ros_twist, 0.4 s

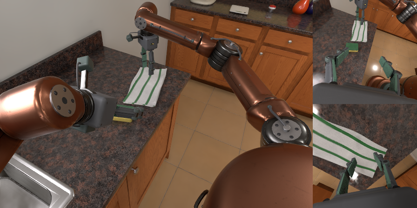R 674 -551 968, -2 -3 -100, 82 -57 1, 65. L 525 -113 1139, 8 -75 -66, -99 -11 -1, 110. Camera 282 189 1511, 29 -66 -69, -89 -45 5

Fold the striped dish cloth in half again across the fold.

right_twist: {linear: {x: -0.035, y: 0.055, z: 0.017}, angular: {x: 0.01, y: -0.02, z: -0.68}}
right_gripper: {position: 0.071}
left_twist: {linear: {x: 0.000, y: 0.000, z: 0.000}, angular: {x: 0.00, y: 0.00, z: 0.00}}
left_gripper: {position: 0.111}
